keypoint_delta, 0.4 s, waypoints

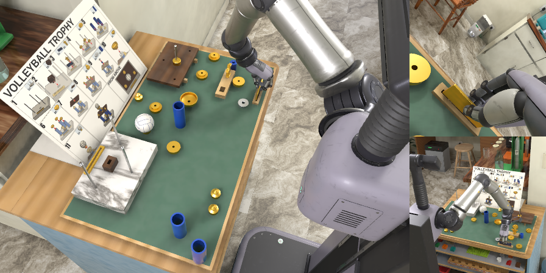R 174 820 755, 0 100 0, 95 0 -33, 0, tips 13 33 104, 19 45 105, 6 45 105, -8 34 49. Base. Camera 866, 0 83 56, 100 1 0

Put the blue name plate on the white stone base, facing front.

R493443497500500500501500502t502513495i499493497m499494497r500502498 B500500500
